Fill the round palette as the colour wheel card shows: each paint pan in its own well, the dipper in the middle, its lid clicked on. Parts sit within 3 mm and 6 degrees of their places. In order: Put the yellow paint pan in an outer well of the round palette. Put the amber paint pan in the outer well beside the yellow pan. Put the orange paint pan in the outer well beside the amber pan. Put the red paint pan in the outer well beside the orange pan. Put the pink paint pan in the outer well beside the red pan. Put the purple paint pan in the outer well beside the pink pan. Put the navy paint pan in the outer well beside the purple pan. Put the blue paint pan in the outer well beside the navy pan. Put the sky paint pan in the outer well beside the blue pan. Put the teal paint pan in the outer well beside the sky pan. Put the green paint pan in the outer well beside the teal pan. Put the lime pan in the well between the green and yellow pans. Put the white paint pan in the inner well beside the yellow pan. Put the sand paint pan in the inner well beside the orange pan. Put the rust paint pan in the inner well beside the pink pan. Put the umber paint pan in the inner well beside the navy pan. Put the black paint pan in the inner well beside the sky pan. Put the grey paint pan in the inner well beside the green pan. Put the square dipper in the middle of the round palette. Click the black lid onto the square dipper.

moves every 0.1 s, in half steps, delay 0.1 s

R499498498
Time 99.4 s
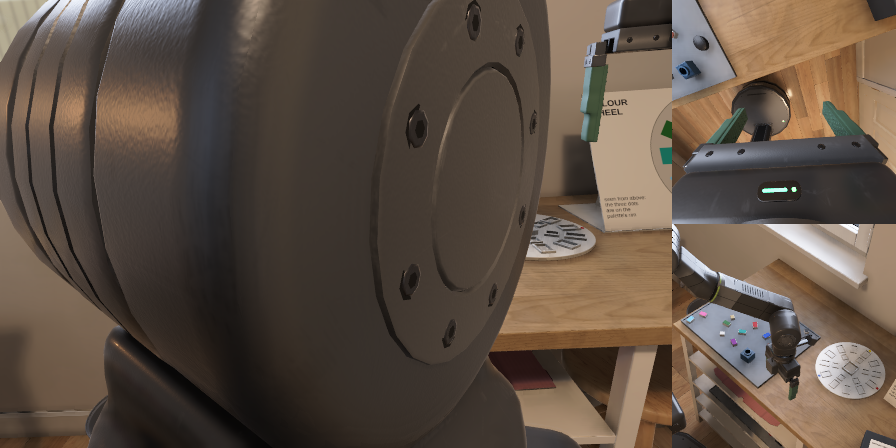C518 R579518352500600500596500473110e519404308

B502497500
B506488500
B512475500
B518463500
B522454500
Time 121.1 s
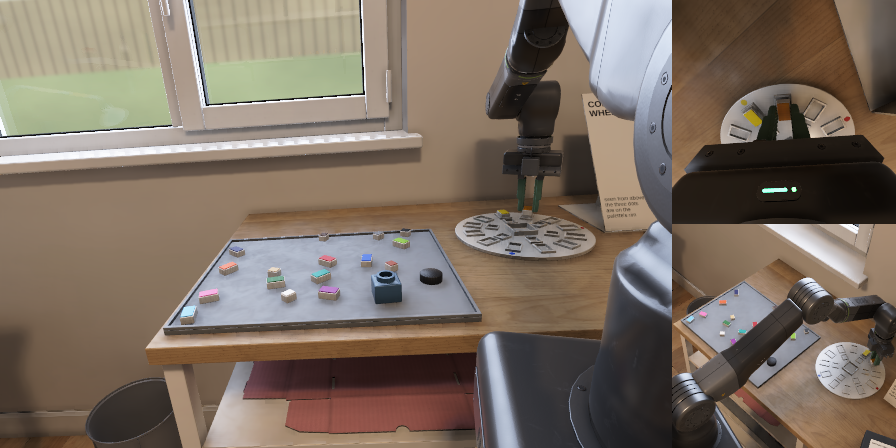C518 R602572460500600500586500449018e570465387

hold
R502504499
R502508499
R499510498500502500500
R499508498
hold
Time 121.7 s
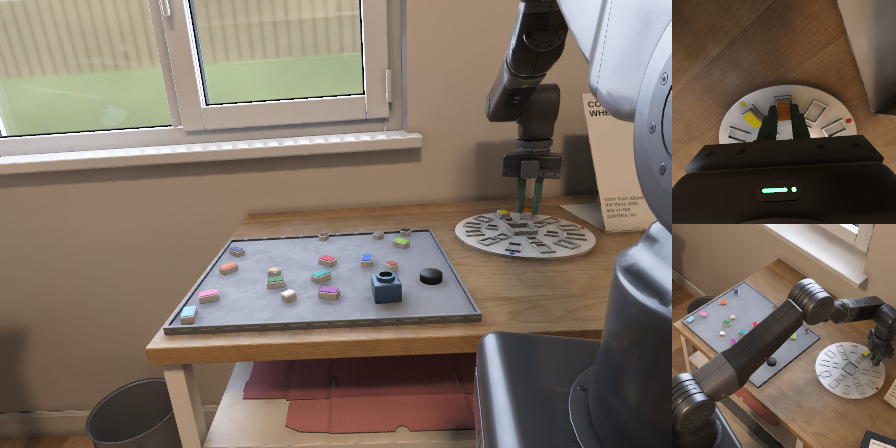C518 R602574460500600500586500448018e570466388

hold
hold
R500498497500500500514
R499498498500500500508
hold
hold
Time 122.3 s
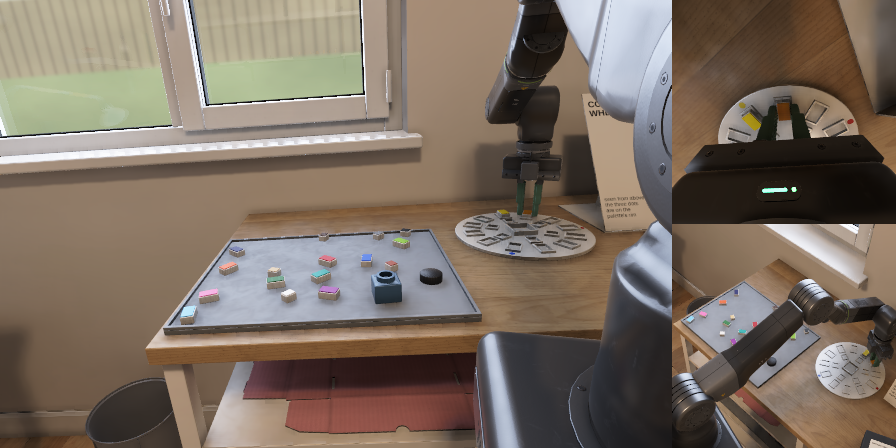C518 R602575460500600500585500448028e570467388

hold
hold
hold
hold
R500484497502500499507
R495468496
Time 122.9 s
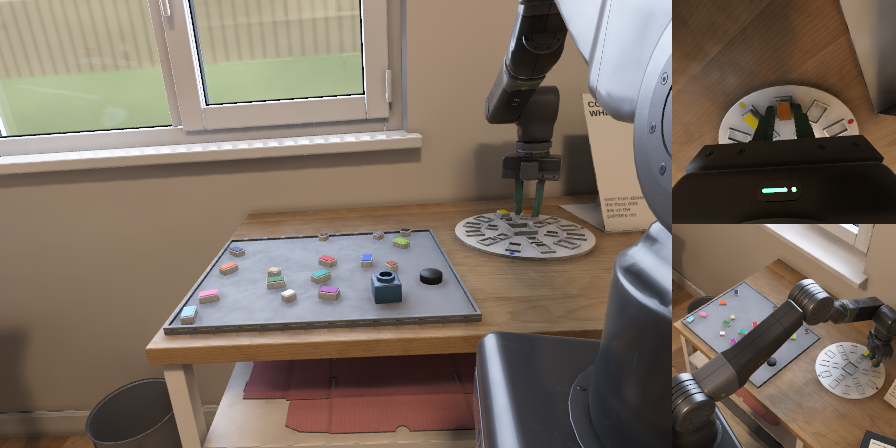C518 R602575460500600500585500448026e570467388

R478454491500500500500
R459454486
R434466480500502500500
R410482471500504500500
R388494465500504500500
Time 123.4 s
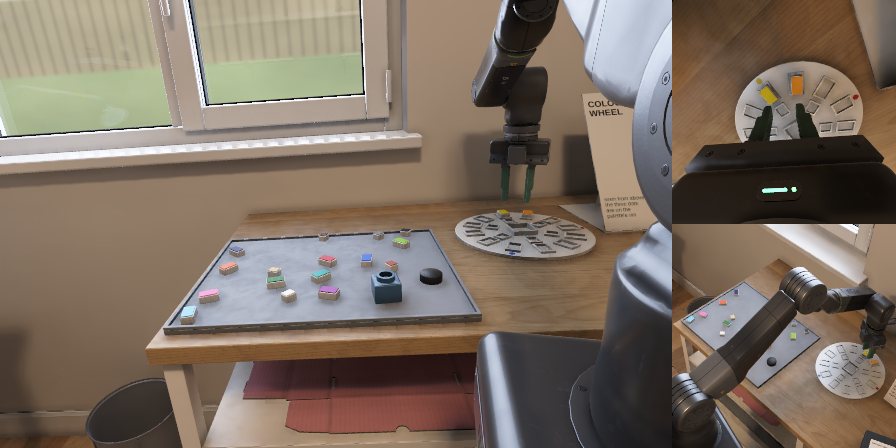C518 R591565457500600500585500447033e565457384

R374498460500506500500
R367500458
R367500458500504500500
R368498459498506501500
R368498459498506501500
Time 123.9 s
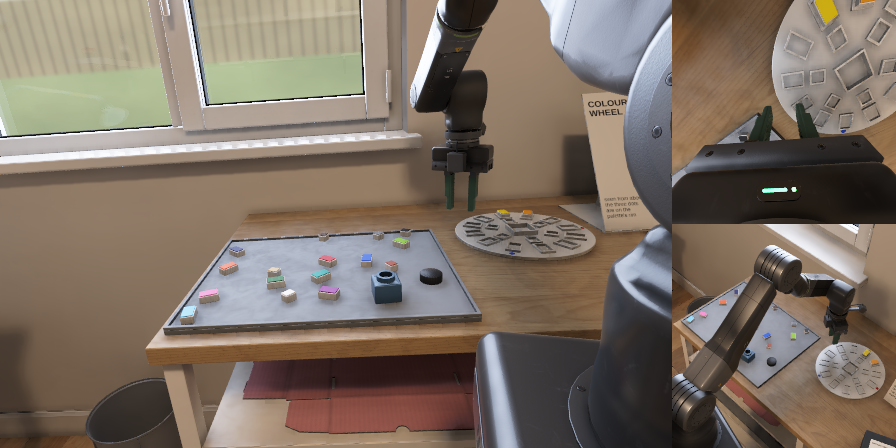C518 R557565447501600501582500443033e546446379

R368498459501504502500
R370500458501504502500
R370498458500506500500
R370500458498506501500
R369498457500504503500
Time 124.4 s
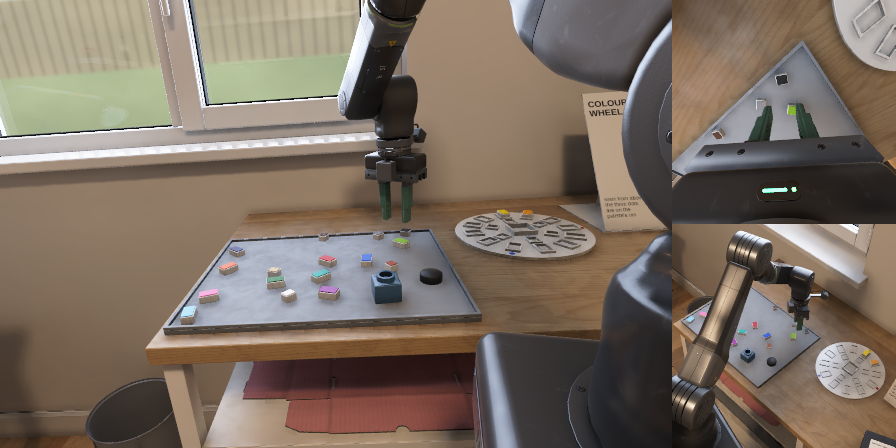C518 R522565437501600500579499439033e526441372

R370498458501504502500
R369498457500506500500
R369500457
R367500458500504503500
R370498458501506502500
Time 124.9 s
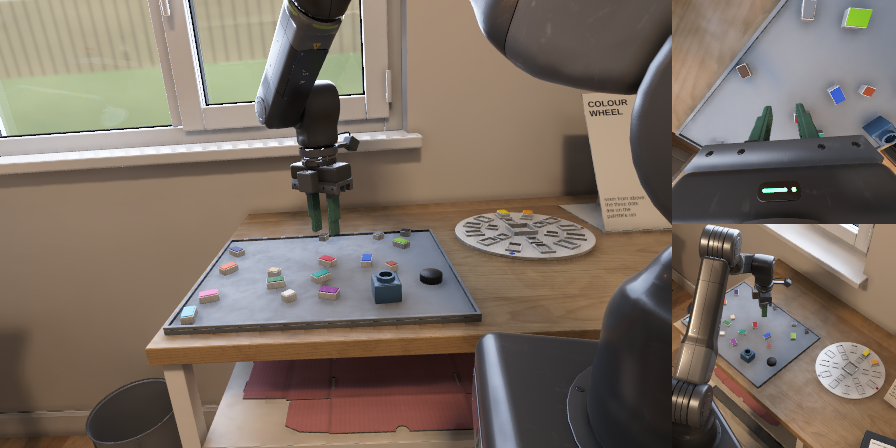C518 R486565426501600500577499436033e507441364

R370500458500506500500
R373504459500504500500
R388508465500504503500
R407514470500504503500
R432518477
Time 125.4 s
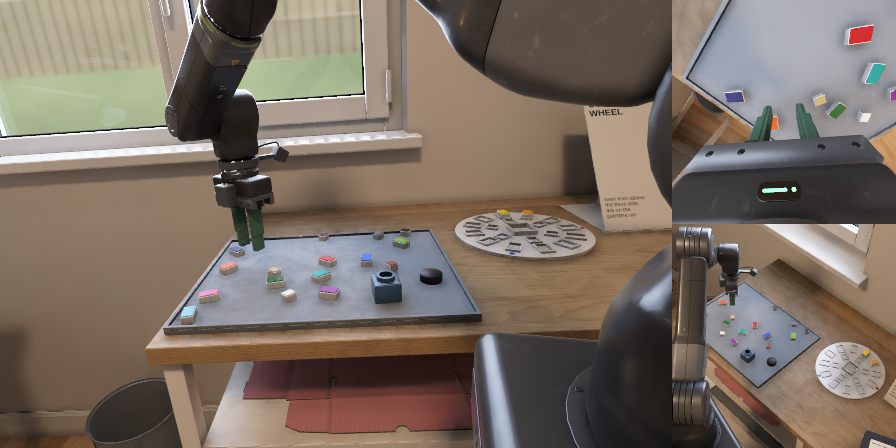C518 R452567416501600500573500432033e487448355

R453520481
R477514490
R494508495
hold
R502500499500502500500
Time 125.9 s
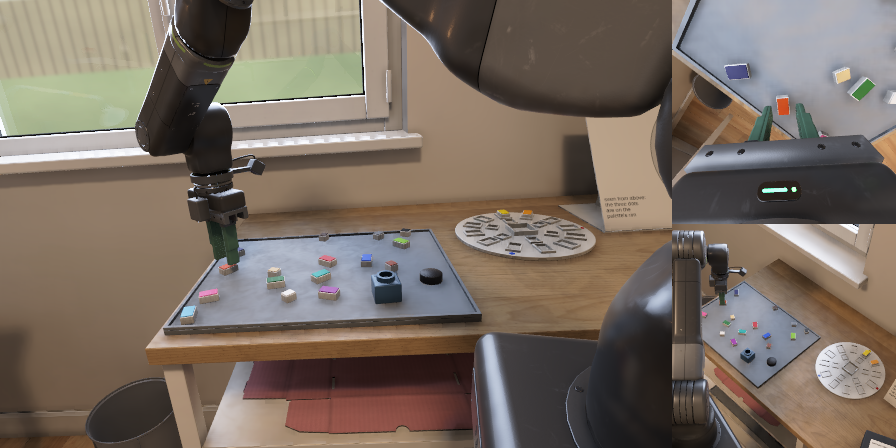C518 R445571414500600500573500432033e483452354

R500498500
hold
R502500499
R502508499
R503516500
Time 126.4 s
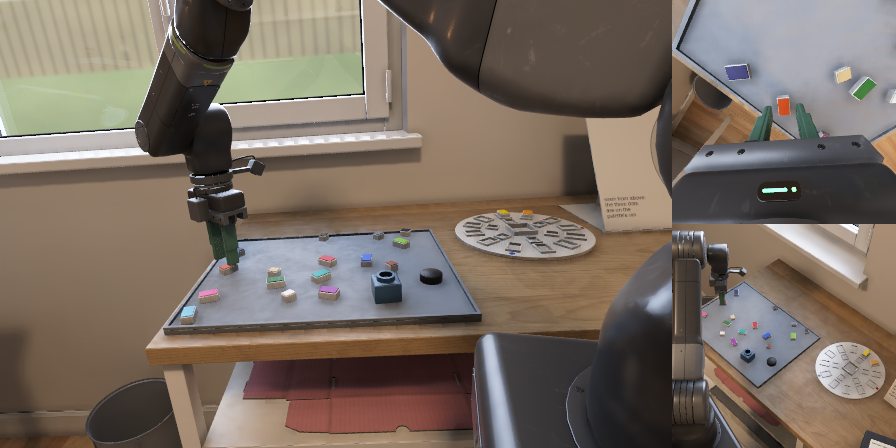C518 R445571414500600500573500431033e483452354

R501518502
R503514500
R502506499
hold
R500498497500500500481
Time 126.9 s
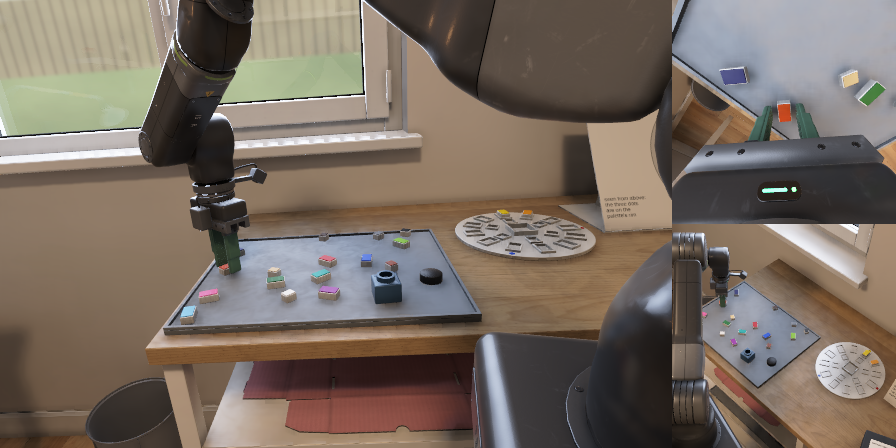C518 R445575414500600500573500431033e482455356

hold
hold
hold
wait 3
R502498499501500502495
hold
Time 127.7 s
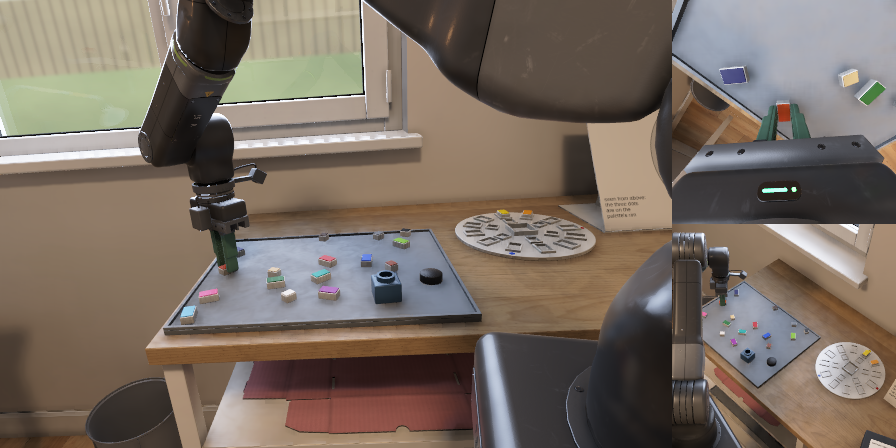C518 R445575414500600500573500431018e482455356

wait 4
R502498499
hold
hold
R504482499
R507464500
R522450503500502500500
R542448506
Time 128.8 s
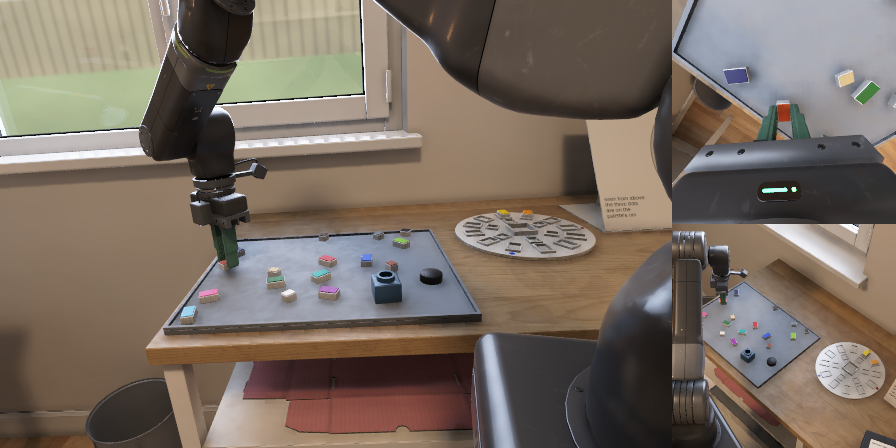C518 R446572415500600501573501431018e483452355

R565462513500504500500
R587480519500506500500
R610492522499506498500
R625496525499506498500
R629498527502506499500
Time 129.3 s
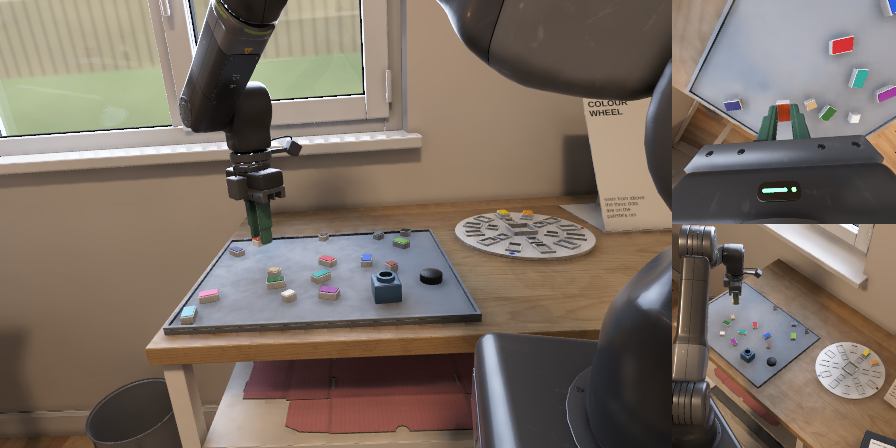C518 R465564419500600500570500428018e494442357

R629498527502506499500
R629498527500508500500
R630500529500508500500
R630498529502506499500
R629494527502506499500
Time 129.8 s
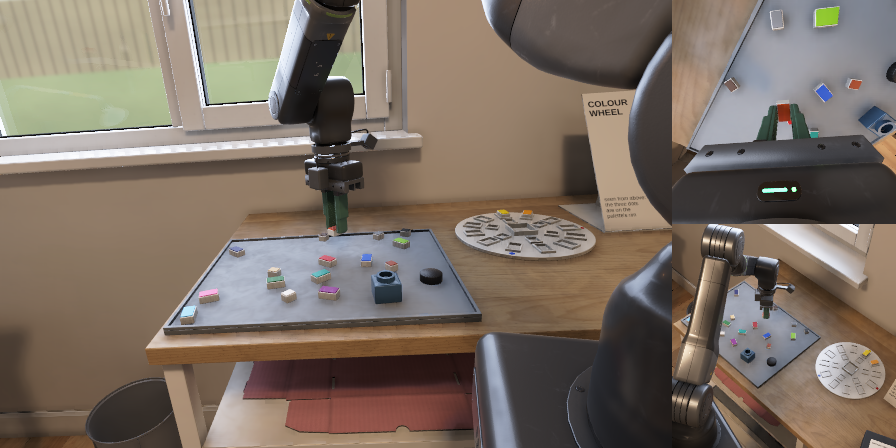C518 R499564426500600500565500424018e512438364

R626494527500508500500
R626498527499508498500
R626500527500506497500
R627498529502506499500
R627496529500506500500
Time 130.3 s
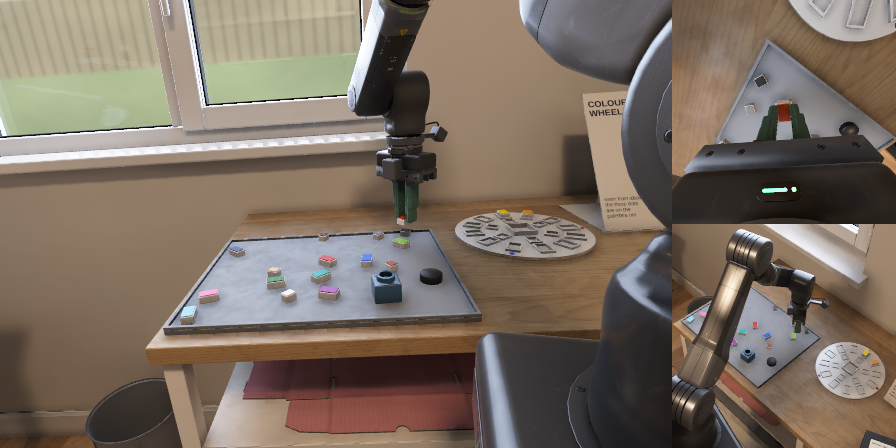C518 R533564434500600500560500420018e531437371

R629498527500506500500
R631498526502508499500
R631498526502508499500
R629498527500506500500
R627498529500506500500
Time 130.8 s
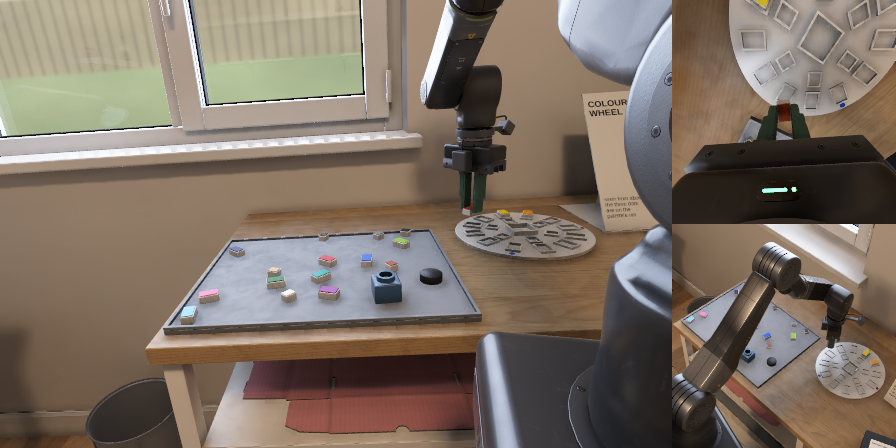C518 R567563441500600500555500417018e550441376

R627500529500508497500
R626504527500506497500
R612514525500506500500
R594524521
R567530515502504499500
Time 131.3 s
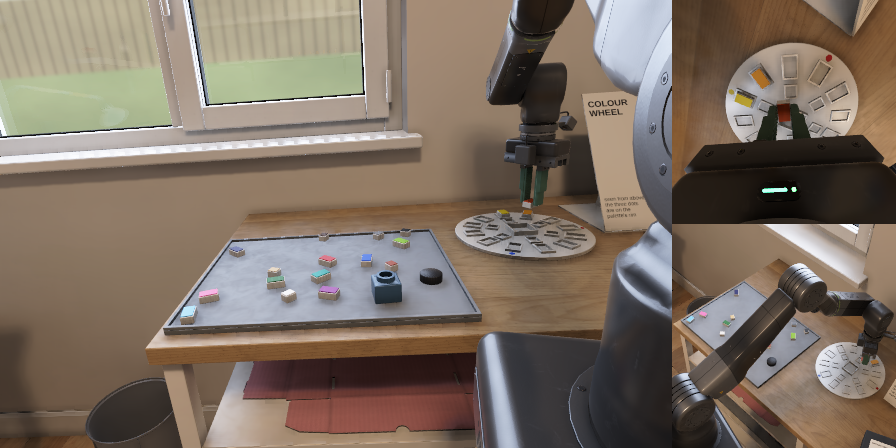C518 R600565449500600500550500414018e569451381

R544530509
R521524504
R508518501
hold
hold
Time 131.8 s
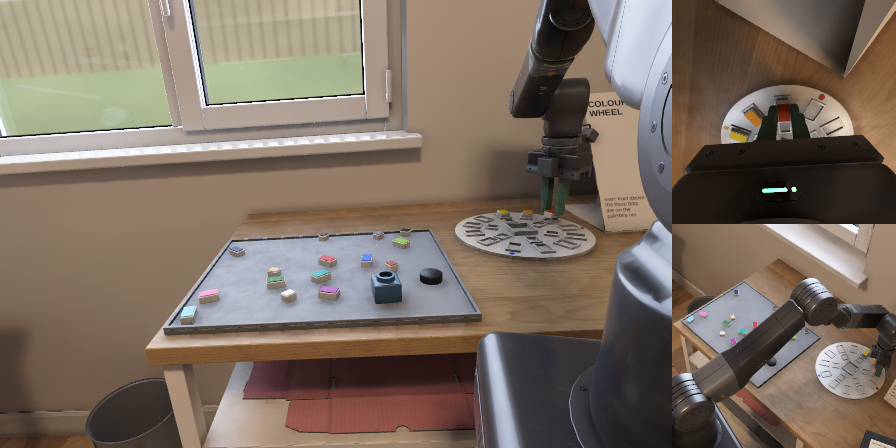C518 R611572452500600500549500413018e576460384

R499498498
hold
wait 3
R497498500
hold
hold
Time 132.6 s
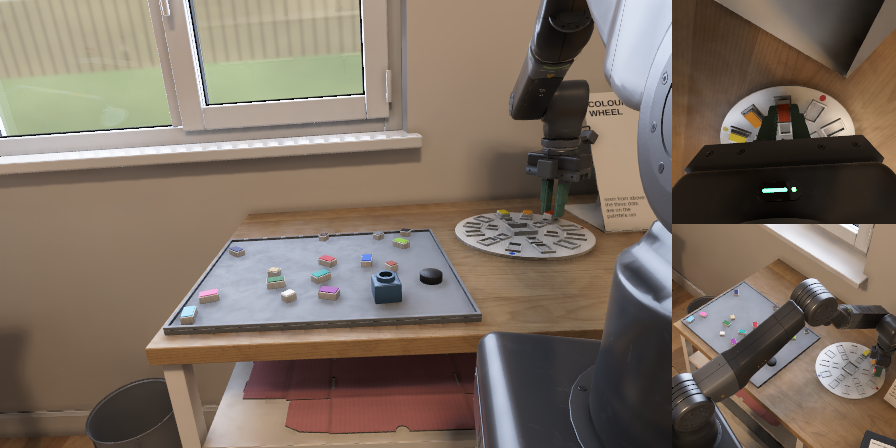C518 R611573452500600500549500413018e576460384

hold
R499502498
R499508498
R499510498
R499508498
R499504498
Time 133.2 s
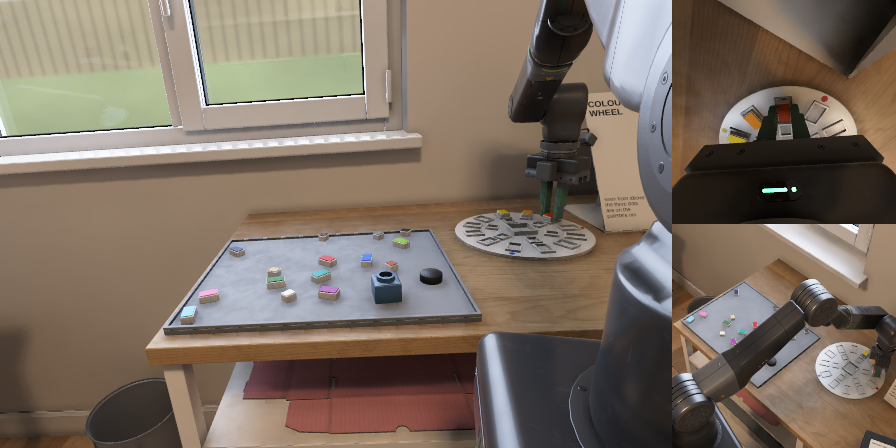C518 R611574452500600500549500413018e576461384

hold
hold
R500500497500502500514
R500500497500502500508
R500500497500500500500
hold
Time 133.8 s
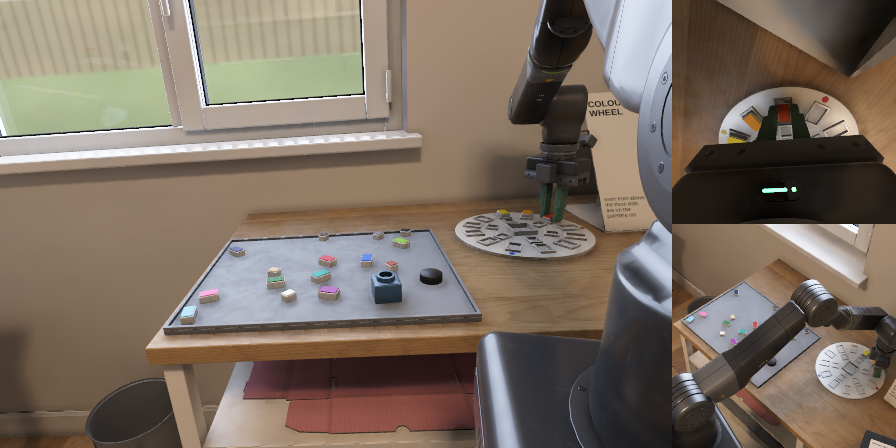C518 R611575452500600500548500412018e576462385

R499498498
hold
hold
hold
R499484498500500500507
R492468496500498500500
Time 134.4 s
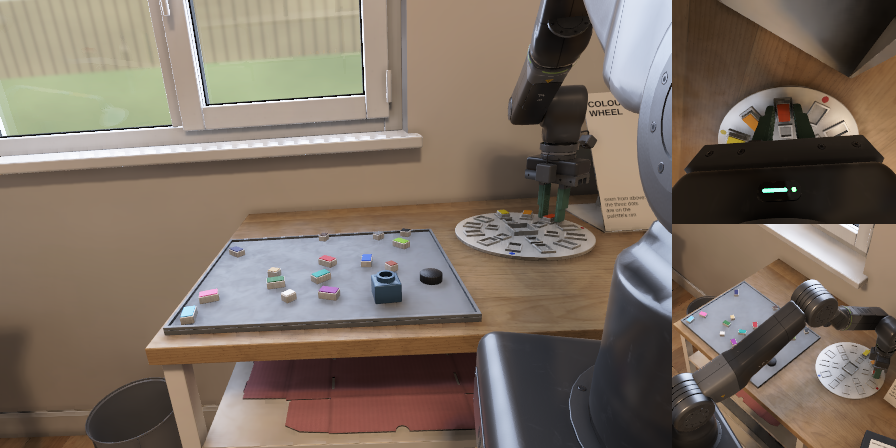C518 R611575452500600500548500412026e576462385

R477454493500490500500
R459450486500480500500
R435464477500468500500
R411482470500460500500
R392494464500452500500
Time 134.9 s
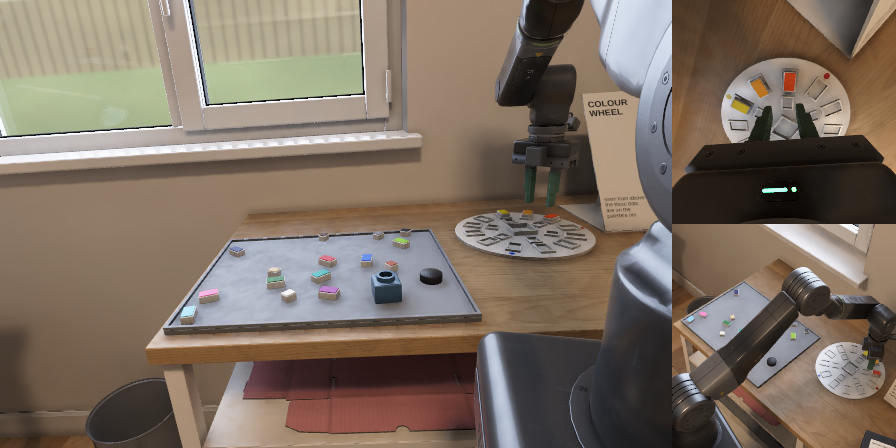C518 R600565448500600500563500422033e570452381

R384498463500446500500
R380500461500444500500
R380500461498444501500
R380498461498444501500
R381498460500444500500
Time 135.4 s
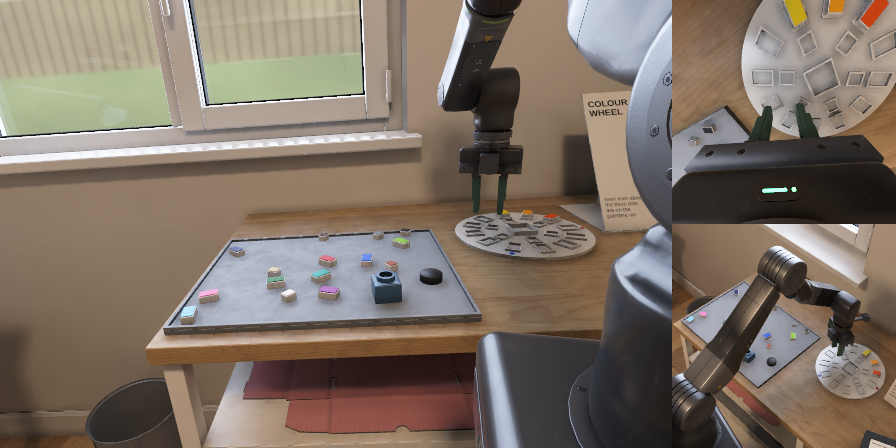C518 R568565439500600500593500462033e553441376

R380498461500444500500
R380500461498444501500
R379500464498444501500
R381498463500444500500
R380500461500444500500
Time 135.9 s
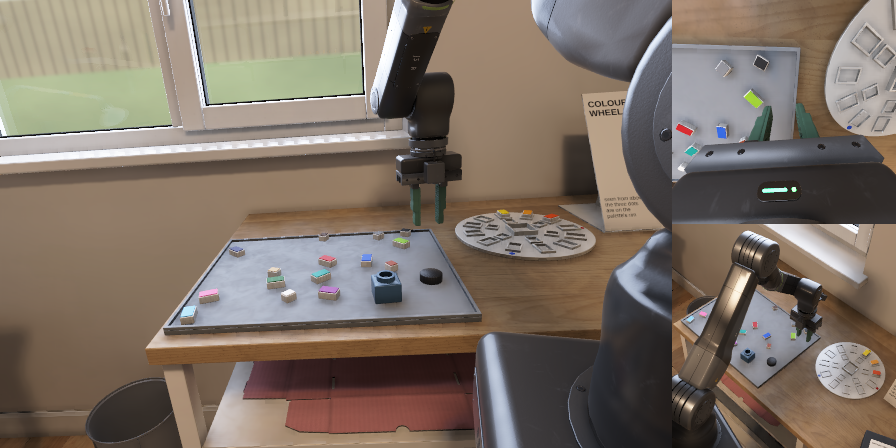C518 R536565429500600500599500513033e534436370

R380500458498444501500
R381500460498444501500
R384500460501446502500
R394506463501450502500
R407512468498456501500
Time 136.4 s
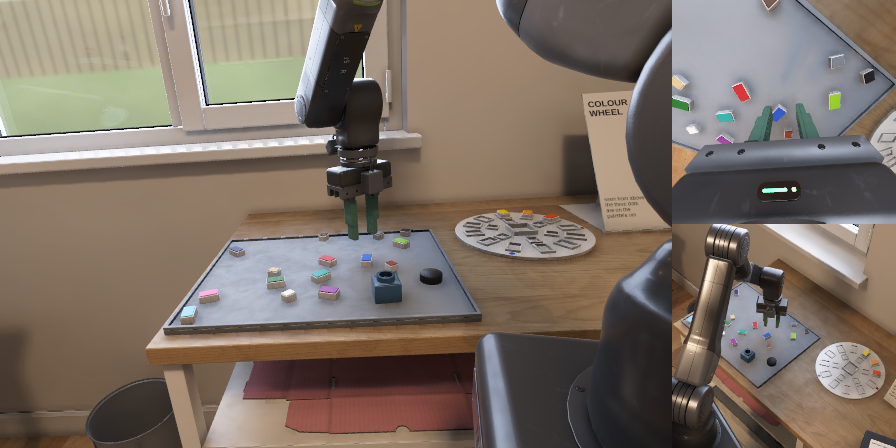C518 R504566419501600501580499560033e516434363

R432518477498468501500
R455518484501478502500
R477514490501488502500
R491510494
hold
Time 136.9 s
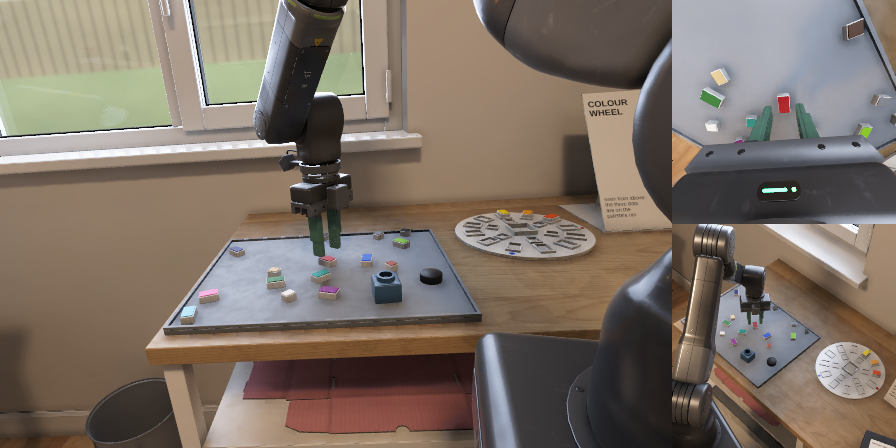C518 R490570415500600500564500577033e505438360

R502500499500500500500
hold
R502498499
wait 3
R503498498
hold
hold
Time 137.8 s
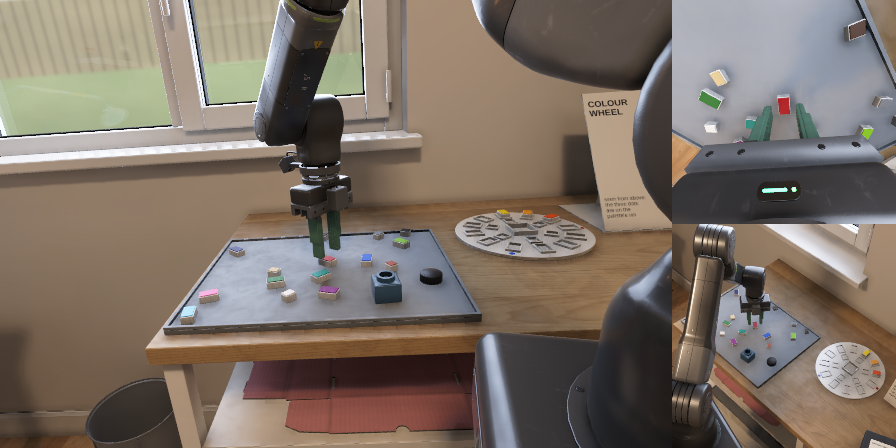C518 R490571415500600500564500577033e505438361

R502498499
hold
R502504499
R500514500
R498518501
R500516500
R500510497
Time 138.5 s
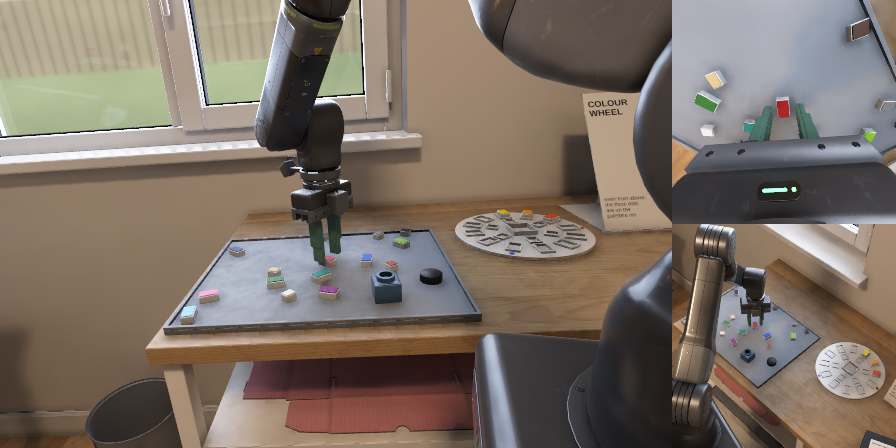C518 R490573415500600500564500577033e504440362

R500504497
hold
R502498499500500500481
hold
hold
hold
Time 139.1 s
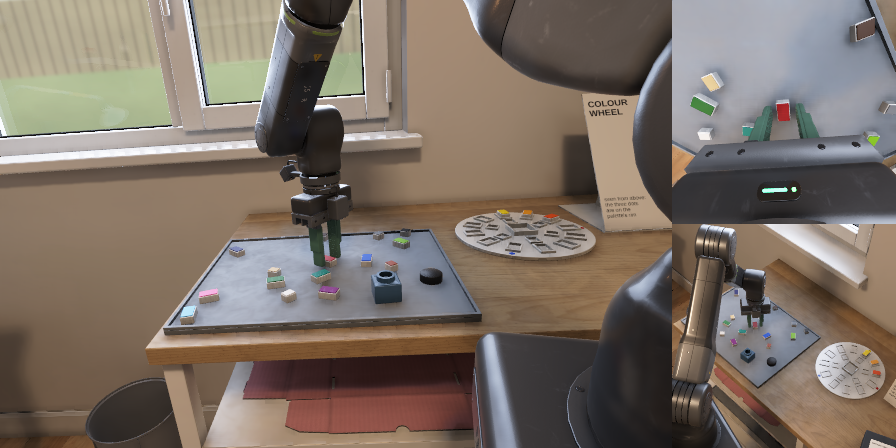C518 R490575415500600500564500577033e504441363

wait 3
R500498497500500500495
hold
hold
R502498499
R502496499
R504482499
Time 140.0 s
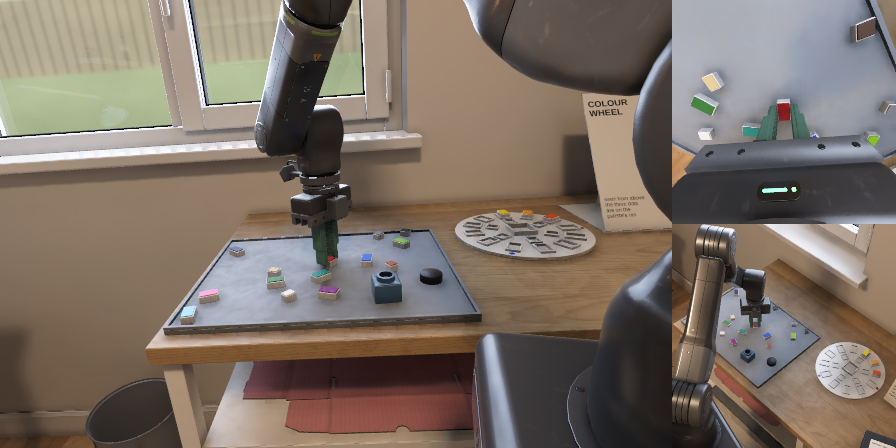C518 R490575415500600500564500577018e504441363

R507464500
R522450503500496500500
R543446507500492500500
R570460512500490500500
R591480516500486500500
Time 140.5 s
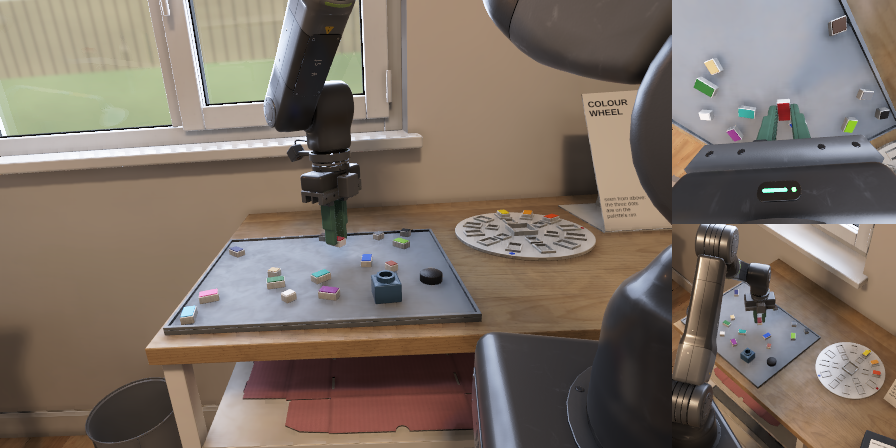C518 R497565417500600500561500579018e509435360

R607492522500482500500
R618496523500482500500
R624496524500482500500
R624496524502480499500
R624496524502480499500
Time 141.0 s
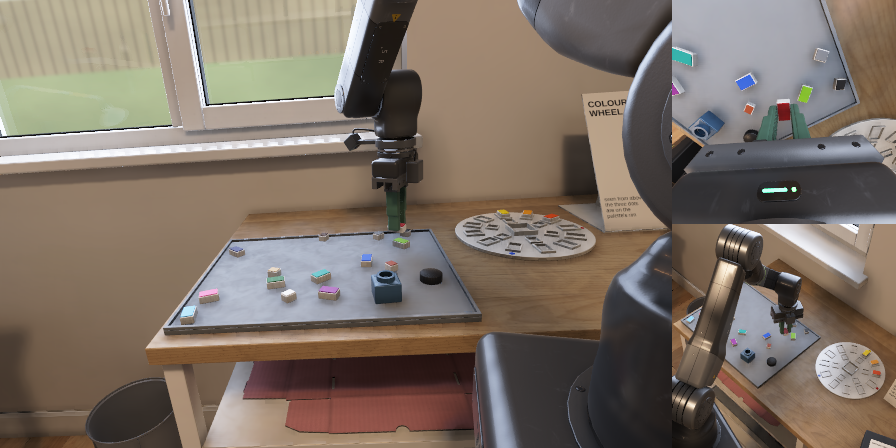C518 R526563423500600499547501588018e525432364

R627498524502480499500
R628498523500482500500
R627498521500482500500
R626500520499480498500
R625500523500480497500
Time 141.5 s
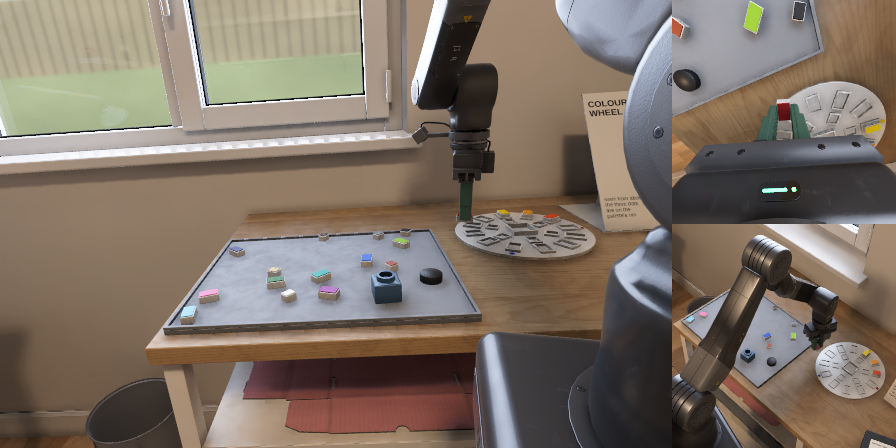C518 R560563429499600500531501595018e545434370

R625498525502480499500
R624498524502482499500
R623502522500482500500
R621504523500480500500
R611514521502482499500
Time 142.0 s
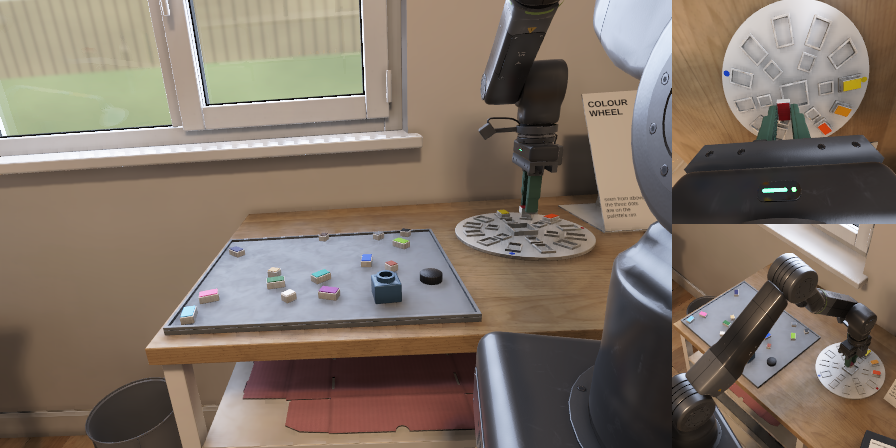C518 R593563435500600499513501599018e564440374

R598524516502486499500
R574530511502490499500
R549530508502492499500
R524524505
R508518501
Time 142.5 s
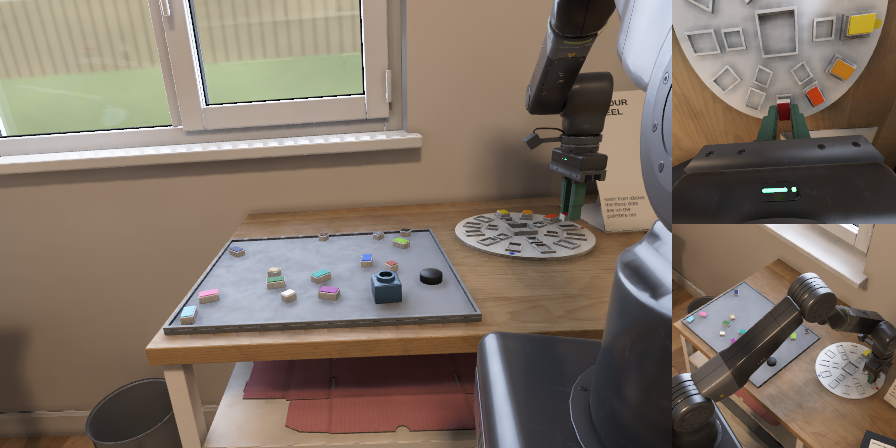C518 R614570439500600500502500600018e577450378

hold
R499502498
hold
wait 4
R496498498
hold
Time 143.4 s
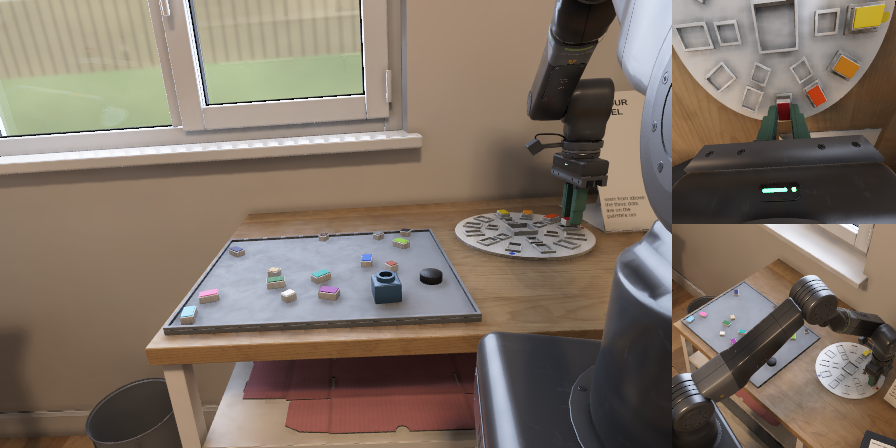C518 R614572439500600500502500600018e578453379

hold
hold
R499502498
R497508500500498500500
R498510501
R500510500
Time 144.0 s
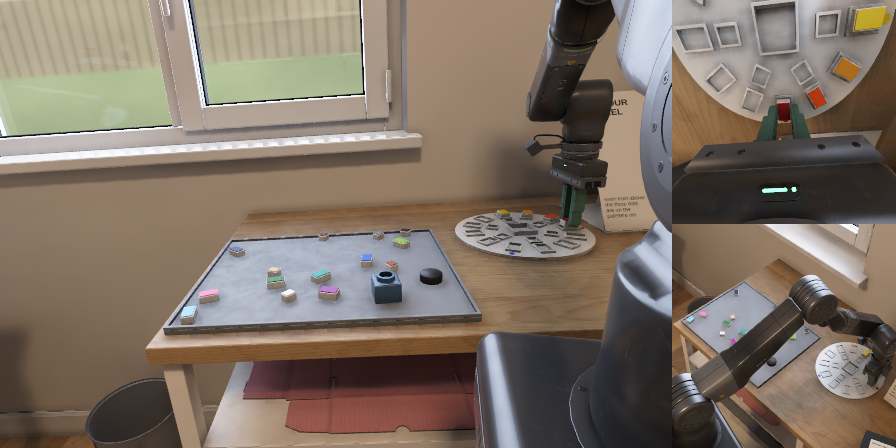C518 R614573439500600500502500600018e578453379

hold
hold
hold
R499498498500500500515
R499498498500500500508
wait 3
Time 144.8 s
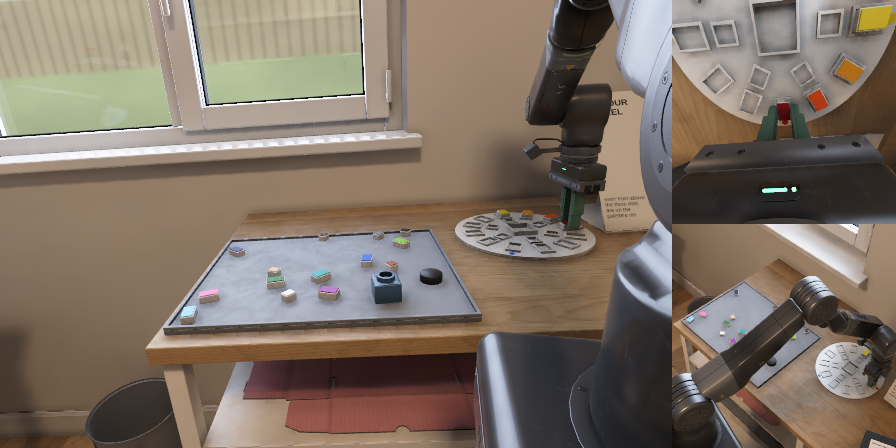C518 R614575439500600500501500600018e578454380

hold
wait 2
R498484497500500500507
R492468496
R478456491
R460454488500498500500
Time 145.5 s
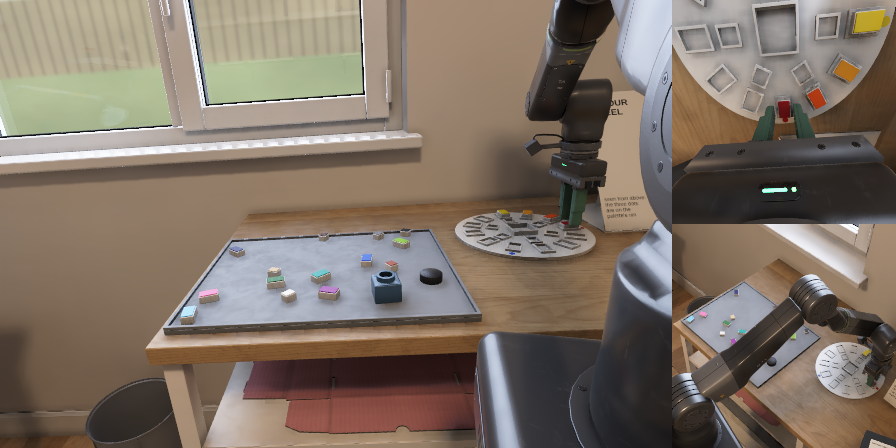C518 R612570439500600500501500600026e576450378

R434466480500496500500
R411484470500496500500
R389496464500494500500
R374496460500494500500
R367496458500494500500
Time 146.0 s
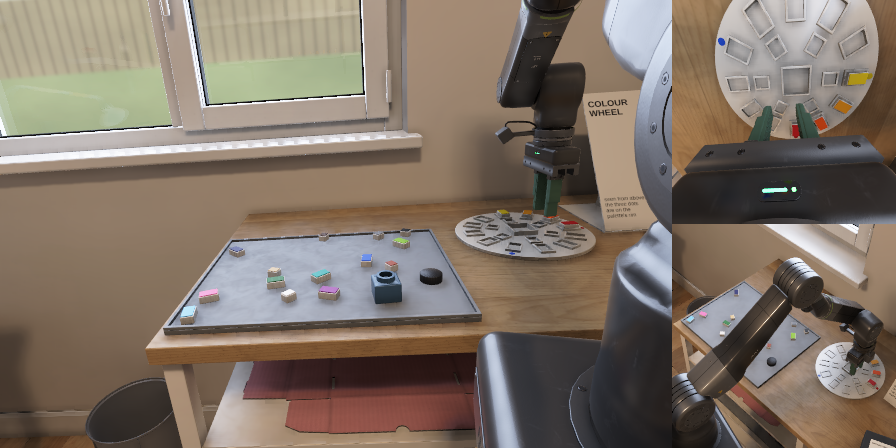C518 R594565433500600500498500600033e566440374

R368498455498492501500
R369500457498492501500
R369500457500494500500
R369500457500494500500
R370498458498492501500
